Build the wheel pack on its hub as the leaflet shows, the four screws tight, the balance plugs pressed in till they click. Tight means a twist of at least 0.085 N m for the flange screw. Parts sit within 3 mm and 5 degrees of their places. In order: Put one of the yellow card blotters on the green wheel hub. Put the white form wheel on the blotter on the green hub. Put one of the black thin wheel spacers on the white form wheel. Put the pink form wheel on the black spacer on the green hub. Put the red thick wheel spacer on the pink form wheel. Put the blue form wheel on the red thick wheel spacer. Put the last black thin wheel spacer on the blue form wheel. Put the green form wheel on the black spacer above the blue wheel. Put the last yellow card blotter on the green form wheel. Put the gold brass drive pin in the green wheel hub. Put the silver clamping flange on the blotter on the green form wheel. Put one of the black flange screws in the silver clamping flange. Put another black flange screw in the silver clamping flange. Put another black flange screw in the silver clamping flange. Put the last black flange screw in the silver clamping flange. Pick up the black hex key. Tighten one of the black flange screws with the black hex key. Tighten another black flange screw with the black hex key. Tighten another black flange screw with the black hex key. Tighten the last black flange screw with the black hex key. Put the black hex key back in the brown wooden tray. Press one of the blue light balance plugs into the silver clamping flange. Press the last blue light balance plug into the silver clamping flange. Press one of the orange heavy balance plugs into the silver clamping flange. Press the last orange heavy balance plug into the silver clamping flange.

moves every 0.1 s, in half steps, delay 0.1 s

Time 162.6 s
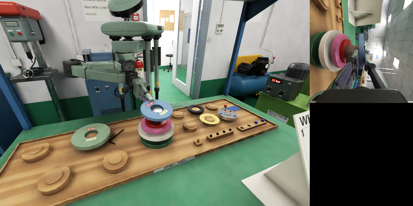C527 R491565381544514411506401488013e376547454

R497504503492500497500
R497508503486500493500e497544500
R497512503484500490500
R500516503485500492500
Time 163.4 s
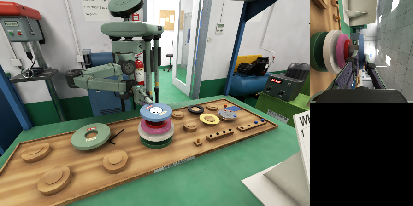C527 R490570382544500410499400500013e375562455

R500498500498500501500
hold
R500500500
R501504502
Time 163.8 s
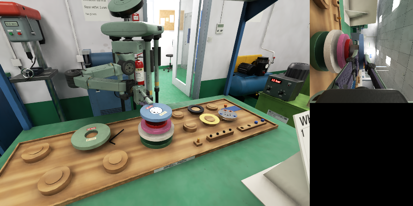C527 R490570382544500410500400500013e375562455

R501512502
R501524502
R500534500
R498528501
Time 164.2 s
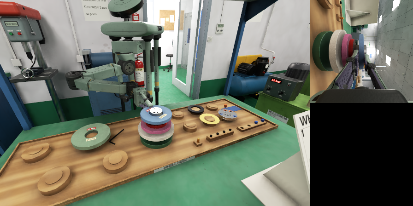C527 R490574382544500410500400500013e376564455

R498516501
hold
R500500500
hold
hold
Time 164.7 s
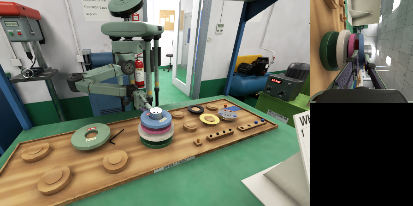C527 R490577382544500410500400500013e375568455

R500500500500500500514
R500500500500500500504
hold
R500500500
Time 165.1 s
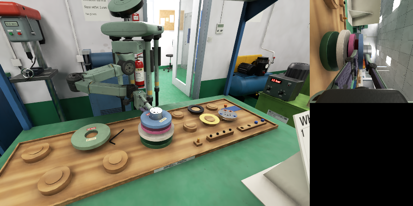C527 R490577382544500410500400500017e375568455

R500500503
R498500507
R494500511
R490498516e491494511
R491494523e488484510
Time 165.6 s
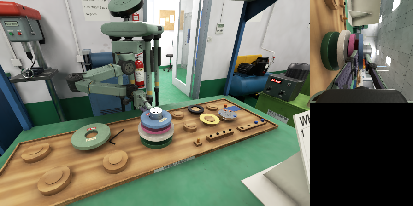C527 R490577383544500410500400500017e375568456

R494486529503498500500e486474512
R509474526508496503540e496454498
R534460518515494508540e520420475
R567458513523490514540e545394454
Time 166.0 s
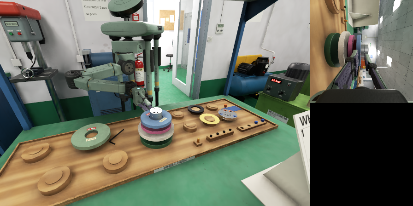C527 R489574389545503411501400498017e373563458

R593472510533486519540e569378446
R610492511537482524540e593376446
R622510519539480527540e604384450
R618524530543478532540e606436448
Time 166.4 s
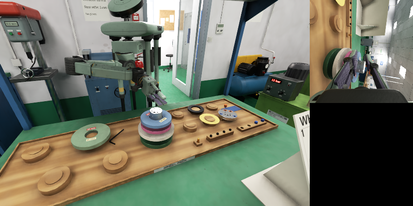C527 R507568391552527419515404478027e387538447

R609532541546478535540e603478448
R604536550547476539540e613498447
R601538558549474545540e628498453
R592540563550472552540e645492462
